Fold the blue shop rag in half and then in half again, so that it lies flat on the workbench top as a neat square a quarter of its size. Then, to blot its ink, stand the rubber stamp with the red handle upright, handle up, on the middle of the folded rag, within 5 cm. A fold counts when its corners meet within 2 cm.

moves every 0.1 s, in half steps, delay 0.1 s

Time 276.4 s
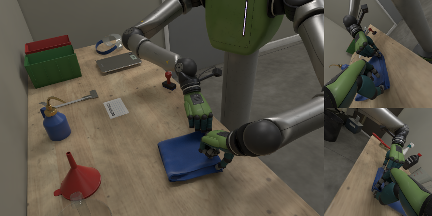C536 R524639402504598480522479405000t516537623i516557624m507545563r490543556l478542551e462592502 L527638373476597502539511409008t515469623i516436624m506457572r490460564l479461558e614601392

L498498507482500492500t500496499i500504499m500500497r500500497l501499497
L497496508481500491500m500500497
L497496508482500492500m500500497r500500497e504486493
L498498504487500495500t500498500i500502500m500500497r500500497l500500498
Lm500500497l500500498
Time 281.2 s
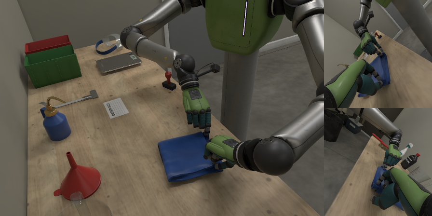C536 R523636407504598479522479405025t515519624i515575625m506543574r490540566l479539559e460591505 L527637368471594515538526411000t515460623i516444625m506455563r490457556l478458551e610600392

R500486500 L502498493t500509501i499494501m500501510r500502508l501502505
R500484500 L502496493t500508501i499495501r500501505l501501507
R500482500 L502496493t500512501i499490501m500500505
R500482500 L502496490t500503500i500497500r500500502l500501502
R500486500 L502498490t500507500i500493500m500500502l500500501
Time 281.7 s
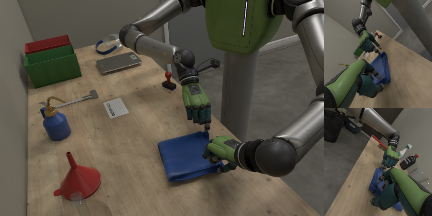C536 R523632407504598479522479405026t515518624i515576625m506543574r490540566l479539559e459588505 L528636366471594515538526411010t515471624i515436626m506456573r490459563l479461559e609599391

R501490499 L502496493t500506500i500494500r500500502
R500494500 L502490493r500500502
R500498500 L502486493
L502482487
L505482482
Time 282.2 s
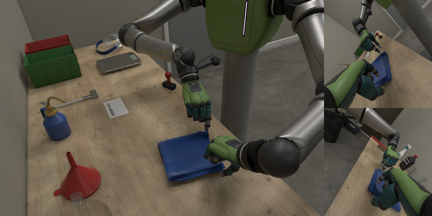C536 R523630407504598480522479405026t515518624i515576625m506543574r490540566l479539559e459588505 L528633364471594515538526411019t515477624i516430626m506456574r490459566l479461559e608597390

L505486479
L504488477
L502494485
hold
hold
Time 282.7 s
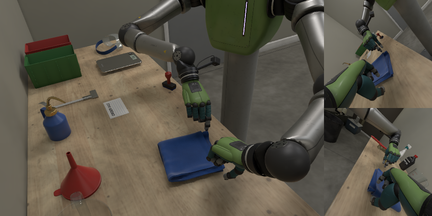C536 R523630407504598480522479405026t515518624i515576625m506543574r490540566l479539559e459588505 L529631359471594515538526411019t515477624i516430626m506456574r490459566l479461559e605595389

hold
Rt500499500i500502500m500500501
Rt500492501i500509501m500501511r500500503l500499501
Rt500482502i502518502m499510532r499502527l501497515
Rt500477500i505525499m498538547r497528552l499509538
Rt500477498i502520497m498560539r497553552l494542547
Ri504511497m499553519r498563529l492563529
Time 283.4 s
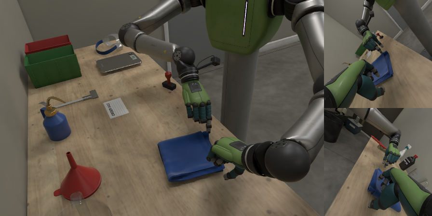C536 R523630407504598480522479405067t515499625i518598626m504563616r489550607l479539586e459588505 L529631360471594515538526411019t515477624i516430626m506456574r490459566l479461559e605595389

hold
Rm500510499r501519498l499527495
Rr501507498l501509496
Rr500503499l500505497
Rl500504498
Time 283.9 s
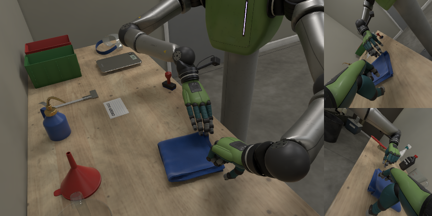C536 R523630407504598480522479405096t515488623i521603625m504606625r488606622l473601604e459588505 L529631360471594515538526411019t515477624i516430626m506456574r490459566l479461559e605595389

Rl500502499
hold
Rl500501500
Rt500503501i500501500m500499500l500501500
Rt500506501i500497500m500495500r500495500l500497502 L500500506
R499502501504500502500i500496500m500494500 L498498515504500502500
R497504503507500502500t500507501i500494500m500490500r500490500l500492504 L499498528507500504500
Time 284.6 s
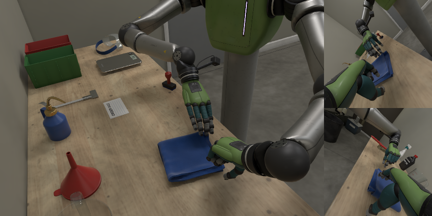C536 R523630407504598480522480405095t515492624i521601625m504603625r487604622l472603603e459587504 L529631361471594516538526412019t515477624i516430626m506456574r490459566l479461559e606595390

R496504504510500502500t500506500i500495500m500494500r500495500l500497502 L497496538510500505500
R496504504510500502500t500511500i500490500m500491500r500492500l500494503 L497498544510500505500
R496504504510500502500t500505500i500494500l500492503 L497500547511500506500
R497506506511500503500t500507500i500491500m500490500r500490500l500489503e500480489 L497502541513500505500
R497506506511500503500t500506500i500494500m500489500r500488500l500490502 L496504531511500503500e512512508
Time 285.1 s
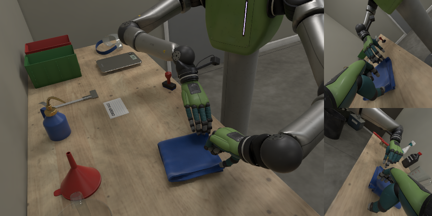C536 R522632408502599489523489403073t515503624i521590625m504591625r487593622l472592608e459584502 L528630372467591524537536414019t515477624i516430626m506456574r490459566l479461559e612602392

R496504504513500502500t500511500i500490500m500489500r500488500l500493500 L496508520507500504500
R496504504513500502500t500503500i500498500m501500500r500494500l500497500 L498512510
R496504504510500502500t500508500i500495500m501500500r500496500l500497500 L500514503
R496504504507500502500t500502500i500497500m500498500 L499514499
Rt500504500i500496500 L499514496
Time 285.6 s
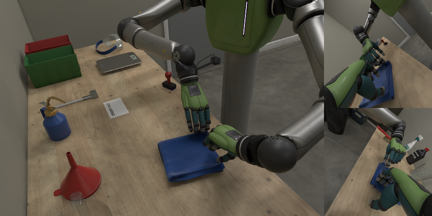C536 R521633410500600499523499403055t515512624i521582625m505583625r487580622l472582609e460581500 L528633376465589528536540416019t515477624i516430626m506456574r490459566l479461559e613603393

Rt500502500m499498500r500496500l500496500 L500514494
Rt500508500i500496500m500498500r500495500l500495500 L503512494
Rt500501500i500499500m500499500r500498500l500498500 L503512494
Rt500499500r500503500l500503500 L502510496
Ri500502500
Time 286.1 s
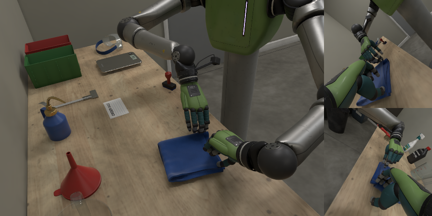C536 R520633410500600500523500403046t515518625i521577625m504579625r487576622l472578609e460581500 L528636374465589528536541416018t515476624i516430626m506456574r490459566l479461559e612604394

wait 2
Lt499502501
L500502500
L500504500t499503500
Lt500503500
L500504500
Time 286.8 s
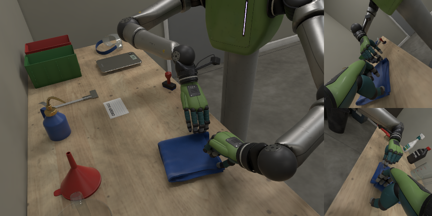C536 R521633410500600500523500403049t515515625i521579625m504579625r487579622l472581609e460581500 L528637374465589528536540416017t515476624i516430626m506456574r490459566l479461559e612604394

L500506497t500504500
L500506497
hold
L500506500t500506501
L500508500
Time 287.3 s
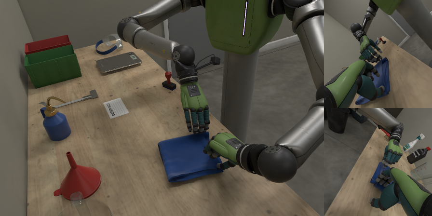C536 R521633410500600500523500403049t515515625i521579625m504579625r487579622l472581609e460581500 L528637374465589528536540416017t515475624i516430626m506456574r490459566l479461559e611604394

L500500500
Lt500507502
hold
Lt501507501
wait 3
R500504500
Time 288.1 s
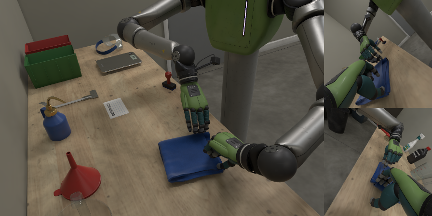C536 R520633410500600500523500403049t515515625i521579625m504579625r487579622l472581609e460581500 L528637374465589528536540416019t515477624i516430626m506456574r490459566l479461559e611604394

R499510501
R500512503
R500512503
R500512503
R499512501
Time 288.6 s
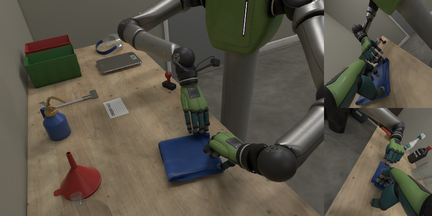C536 R521636411500600500523500403049t515515625i521579625m504579625r487579622l472581609e460582500 L528637374465589528536540416019t515477624i516430626m506456574r490459566l479461559e611604394

R497510500
R499508499
R500506500
R503508500
R500508500
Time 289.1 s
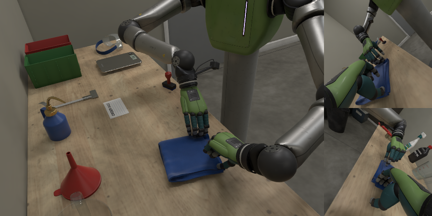C536 R520638411500600500523500403049t515515625i521579625m504579625r487579622l472581609e460584501 L528637374465589528536540416019t515477624i516430626m506456574r490459566l479461559e611604394

R500506500
R500506500
R500506500
R499506499
R500506500
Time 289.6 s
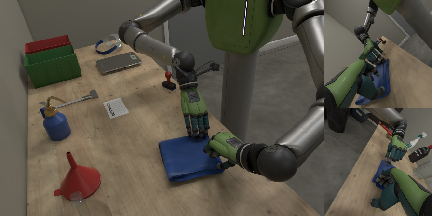C536 R520639411500600500523500403049t515515625i521579625m504579625r487579622l472581609e460584501 L528637374465589528536540416019t515477624i516430626m506456574r490459566l479461559e611604394

R500506500
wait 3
Lt501506500
R500500500
R500494500
R500486500m500500501r500500499
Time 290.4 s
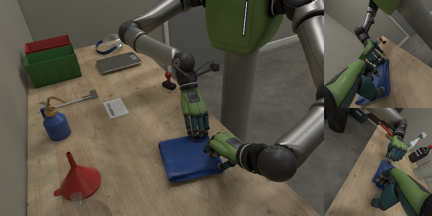C536 R520639411500600500523500403049t515515625i521579625m504579625r487579622l472581609e460584501 L528637374465589528536540416019t515477624i516430626m506456574r490459566l479461559e611604394

R500480500
R500476500 L500500500
R500474500r500500501 L500494500
R499474499m500500499r500500501 L501490499t502505501
R499476499 L501486499
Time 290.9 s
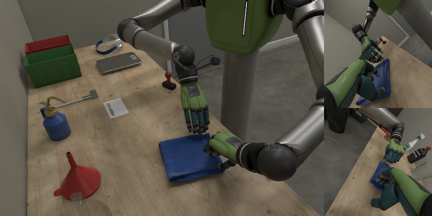C536 R520632411500600500523500403049t515515625i521579625m504579626r487580622l472581609e460581500 L528636374465589528536540416022t515480624i516430626m506456574r490459566l479461559e612604394

R500480500 L500480494t501502501
R500486500 L502476487t500500501
R501492499 L505476476t499497500
L510480466t499495500
R500500500 L510486461t499496499
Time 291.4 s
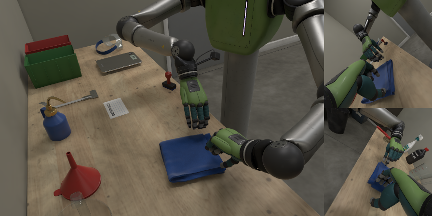C536 R520629411500600500523500403049t515515625i521579625m504579625r487579622l472581609e459579500 L529630369465589528536541416022t516480625i516430626m506456574r490459566l479461559e610600392

L510492461
L505496476
L500498492
hold
L500500500
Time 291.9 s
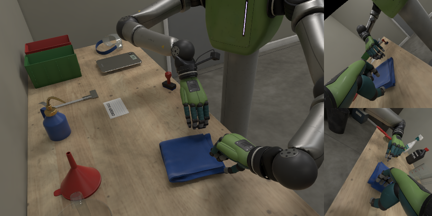C536 R520629411500600500523500403049t515515625i521579625m504579625r487579622l472581609e459579500 L530629364465589528536541416019t515477624i516430626m506456574r490459566l479461559e606597390

hold
R499498501 L501502504
R498496504500498500500 L500504508
R495492510 L498504518
R494490514500496500500e488486511 L498506527
R491486519500494500500 L496506528
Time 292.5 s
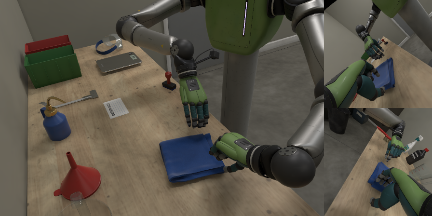C536 R520628412500600500524500403049t515515625i521579625m504579625r487579622l472581609e458578502 L530630367465589528536540416019t515477624i516430626m506456574r490459566l479461559e609600391

R488482522500492500500 L496510525
R486478526500492500500 L496512520
R486476532500492500500 L498514513
R484474539500490500500 L500512506
R483474543501488499500t500497500i500503500m500503500r500503500l500503500 L500514503
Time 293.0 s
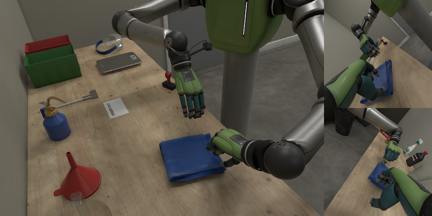C536 R516622420500600499531499405049t515515625i521579625m504579625r487579622l472581609e453574510 L530633372465589528536540416019t515477624i516430626m506456574r490459566l479461559e612603393

R483476549501488499500 L500514500
R484478553500486500500 L500512500
R485480558501486501500t500496500i500504500m500504500r500504500l501502500 L500510500
R485480560501486501500t500497500i500502500m500502500r500502500l501502500 L500508500
R486482565501484499500t500494500i500506500m500506500r500506500l501503500e481482562 L499506499
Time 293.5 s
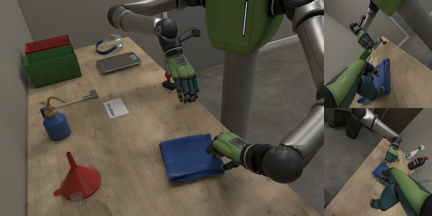C536 R512616434499600500543500410057t515511625i521583625m504583625r487584622l472585609e447571524 L530636372465589528536540416019t515477624i516430626m506456574r490459566l479461559e611604394

R488484569501484499500i500504500 L500506500
R486488570500484500500 L500506500
R485490572500484500500
R485494572501484499500
R486496570503484500500
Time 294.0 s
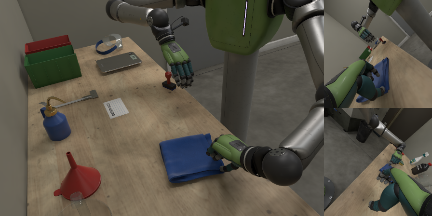C536 R508612454500600499556499417067t515506625i521588625m504588625r487588622l473588609e443568543 L530637372465589528536540416019t515477624i516430626m506456574r490459566l479461559e611604394

R482498569503484500500 L500498500
R481500564500486500500 L500494500
R481500562500486500500 L500488500
R481502559501486499500 L500482500
R481502553503486500500 L499478496
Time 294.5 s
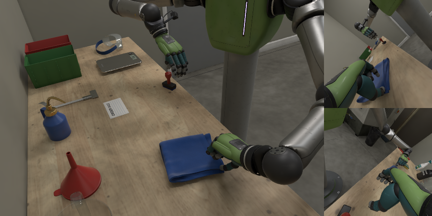C536 R503612472500600499567500426067t515506625i521588625m504588625r487589622l473588609e445568564 L530635372465589528536540416019t515477624i516430626m506456574r490459566l479461559e611603393

R481502550501488501500 L502474490
R484504548 L505472479
R486504543 L507470469
R485504536 L504474458
R488502531 L506480448
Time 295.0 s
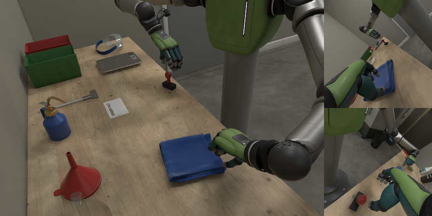C536 R499613485499600499572500431067t515506625i521588625m504588625r487589622l473588609e449566579 L531628366465589528536541416019t515477624i516430626m506456574r490459566l479461559e608598391

R491502525 L505486446
R491502519 L505490449
R494500514 L503492456
R497500508 L502496470
L500498486
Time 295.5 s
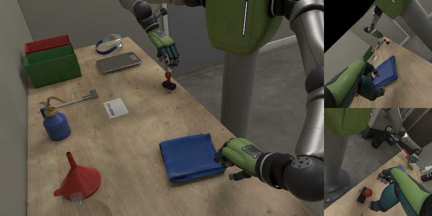C536 R496613490499600500572500431067t515506625i521588625m504588625r487589622l473588609e452565585 L532624353464589528536541416019t515477624i516430626m506456574r490459566l479461559e595587388

L500500494
hold
hold
R500506500501500499500
R500514500t500501500i500498500m500498500r500498500l499501500
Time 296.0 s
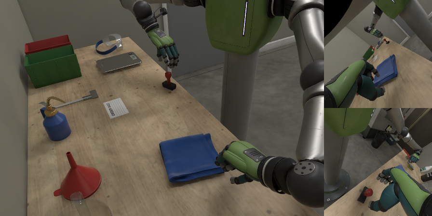C536 R496613491499600500572500431067t515506625i521588625m504588625r487589622l473588609e451566585 L532624352465589528536541416019t515477624i516430626m506456574r490459566l479461559e594586388

R499524499t501505500m500499500
R499530499t500502500m500498500l500498500
R499532499t500503500i500498500r500497500l500498500e500502500
R500532500t500508500i500495500m500497500r500496500l500496500
R500532500t500503500i500496500m500496500r500496500l500498500
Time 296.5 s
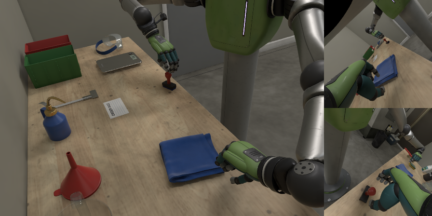C536 R496621490500600500572500431061t515509625i521585625m504586625r487586622l472586609e451567585 L532624352465589528536540416019t515477624i516430626m506456574r490459566l479461559e594586388

R500530500t500504500m500498500r500495500l500496500
R500522500i500498500m500498500r500498500l500498500
R500518500t500503500i500495500m500495500r500495500l500496500
R500512500t500504500r500495500l500496500
R500508500i500496500m500495500
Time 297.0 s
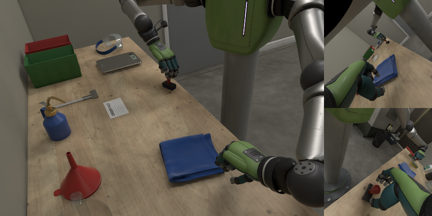C536 R496627490500600500572500431050t515515625i521579625m504581625r487579622l472581609e451569584 L532624352465589528536540416019t515477624i516430626m506456574r490459566l479461559e594586388

Rt500501500i500499500m500500501
Rt500507499i500496500m500498500
Rt500501500i500499500m500499500
Rt500507499i500496499m500497499
Rt500501500i500497500m500497500r500497500l500498500
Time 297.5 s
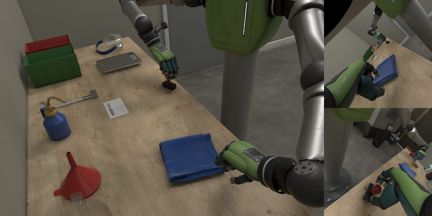C536 R496628490500600500572500431041t515520624i521575625m504577625r487576622l472579609e451569584 L532624352465589528536540416019t515477624i516430626m506456574r490459566l479461559e594586388

Rm500495500r500496500l500496500
R500498500t500502500i500496500r500495500l500495500
R499498499m500495500r500495500l500495500
R499498499t500501500i500499500m499500500l500496500
Rt500506499i500497500m500499500
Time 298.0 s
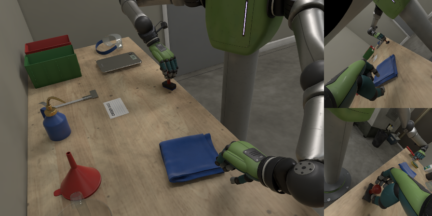C536 R496628490500600500572500431031t515524624i521569625m504571625r488570622l472573609e451569584 L532624352465589528536540416019t515477624i516430626m506456574r490459566l479461559e594586388

Rt500499500i500501500
Rt500505499i500497499m501497499r500496500l500496500
Rt501511498i500494499m500495499l500495500
Rt501518495i500490498m500494499r500496500
Rt501513497i500493499m500496500
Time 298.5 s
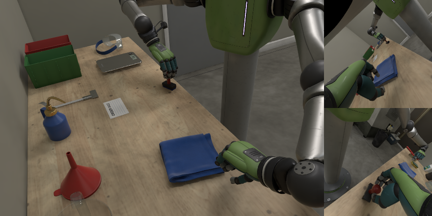C536 R496627490500600500572500431024t515529623i521568625m504568624r488566622l472567609e451569584 L532624352465589528536540416019t515477624i516430626m506456574r490459566l479461559e594586388

Rt501512497i500490498m500496499r500498500l500498500
Rr500498500
Rt501509498i499491498l500498500
Ri499492498
Rt501510497
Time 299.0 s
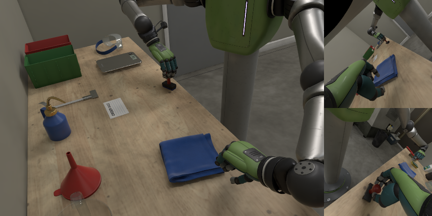C536 R496627490500600500572500431023t515529624i521567625m504567624r488563622l472565609e451569584 L532624352465589528536540416019t515477624i516430626m506456574r490459566l479461559e594586388

Rt501512497m500497500r500499500l500499500
R500498500
R500494500
R501488499
R501482499
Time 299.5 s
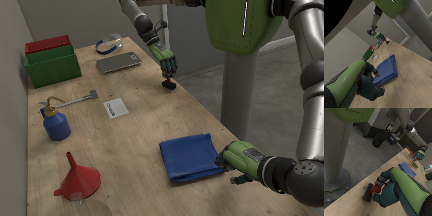C536 R496626490500600500572500431023t515529624i521567625m504566625r488562622l472563609e451569584 L532624352465589528536540416019t515477624i516430626m506456574r490459566l479461559e594586388

R501476499
R502472496
R503470489
R505470482
R505474470
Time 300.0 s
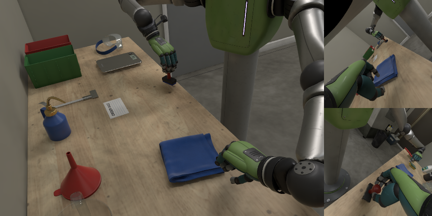C536 R497619488500600500572500431023t515529624i521567625m504566625r488562622l472563609e450567582 L532624352465589528536540416019t515477624i516430626m506456574r490459566l479461559e594586388

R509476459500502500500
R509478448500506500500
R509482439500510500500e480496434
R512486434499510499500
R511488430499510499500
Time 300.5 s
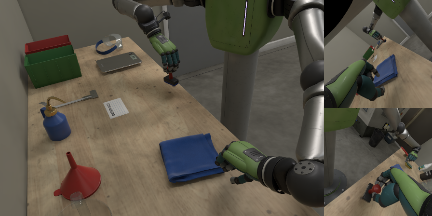C536 R499613473500600500568500426022t515529624i521567625m504567625r488562622l472563609e445567565 L532624352465589528536540416019t515477624i516430626m506456574r490459566l479461559e594586388

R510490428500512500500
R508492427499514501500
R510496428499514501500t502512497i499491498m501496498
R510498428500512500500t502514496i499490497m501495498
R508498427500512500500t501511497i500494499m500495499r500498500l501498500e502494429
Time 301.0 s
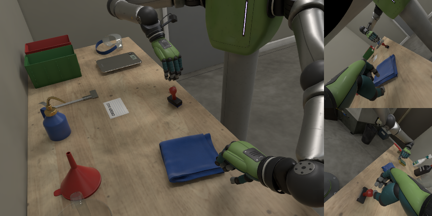C536 R502612453500600501559500419006t517540621i520559623m504563624r488562622l472563609e443568544 L532624352465589528536540416019t515477624i516430626m506456574r490459566l479461559e594586388

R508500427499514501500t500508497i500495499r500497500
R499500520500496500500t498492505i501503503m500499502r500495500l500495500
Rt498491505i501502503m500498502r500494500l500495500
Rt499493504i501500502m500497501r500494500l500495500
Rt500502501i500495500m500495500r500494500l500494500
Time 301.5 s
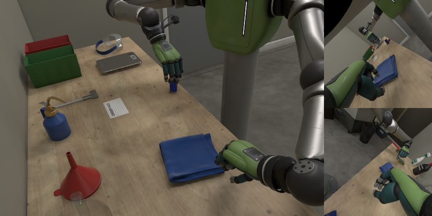C536 R502611452500600501558500418008t515536624i521559626m504559626r488555622l472557609e443568542 L532624352465589528536540416019t515477624i516430626m506456574r490459566l479461559e594586388

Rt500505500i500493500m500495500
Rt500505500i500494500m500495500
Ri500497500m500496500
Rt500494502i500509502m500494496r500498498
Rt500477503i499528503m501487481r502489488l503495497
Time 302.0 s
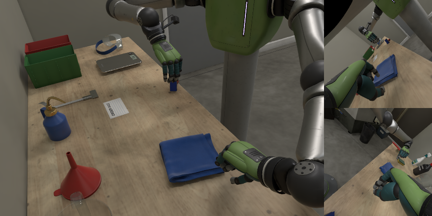C536 R502612452500600501558500419000t515540625i521554626m504552625r488551622l472553609e443568542 L532624352465589528536540416019t515477624i516430626m506456574r490459566l479461559e594586388

Rt500462502i496542501m502487462r503483467l509484481
Rt500458498i495538498m502494459r502490453l509483462
Rt500467495i495525495m501503470r501499461l504491459
Ri497514496l499502471
Rm500503495l498504487
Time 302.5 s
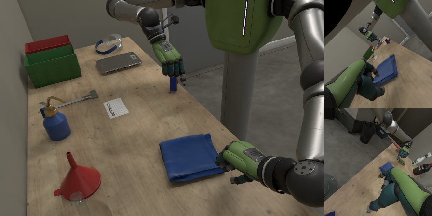C536 R502612452500600501558500419066t515491624i516602625m506542576r491538570l480537565e443568542 L532624352465589528536540416019t515477624i516430626m506456574r490459566l479461559e594586388

Rm500501498l499502495
Rr499502497
R499500501499498501500t500501501i500498501
R497502506493494504500l500500499
R495504513487490507500t500503501i500497501
